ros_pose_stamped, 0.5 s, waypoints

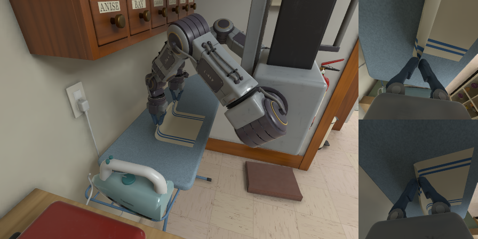R 433 -183 968, 1 0 -100, -99 -10 -1, 1. L 411 48 968, 1 0 -100, -99 -10 -1, 1. Base. Camera 54 636 1412, 34 -77 -54, -91 -41 0
right_pose: {position: {x: 0.4333, y: -0.1827, z: 0.9678}, orientation: {x: -0.743, y: 0.670, z: -0.003, w: 0.004}}
right_gripper: {position: 0.0012}
left_pose: {position: {x: 0.4108, y: 0.0478, z: 0.9680}, orientation: {x: -0.743, y: 0.669, z: -0.005, w: 0.003}}
left_gripper: {position: 0.0014}
base: {forward: 0.0000, left: 0.0000, turn_left: 0.000}

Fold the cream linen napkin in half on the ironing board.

right_pose: {position: {x: 0.3207, y: -0.1950, z: 0.9461}, orientation: {x: -0.744, y: 0.668, z: 0.002, w: 0.000}}
right_gripper: {position: 0.0007}
left_pose: {position: {x: 0.2969, y: 0.0363, z: 0.9458}, orientation: {x: -0.742, y: 0.670, z: 0.000, w: -0.001}}
left_gripper: {position: 0.0000}
base: {forward: 0.0002, left: 0.0000, turn_left: 0.000}
